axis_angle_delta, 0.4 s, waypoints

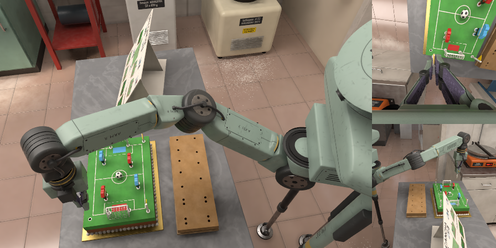R 790 240 195, 0 0 -100, -89 -46 0, 4. Base. Camera 461 481 907, 12 -60 -79, -98 -20 0

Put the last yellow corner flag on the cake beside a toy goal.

position: 1.0 1.0 -5.0; rotation: 0.00 -0.01 -1.00 8.6; gripper: 0.0
base: 0.0 0.0 0.0
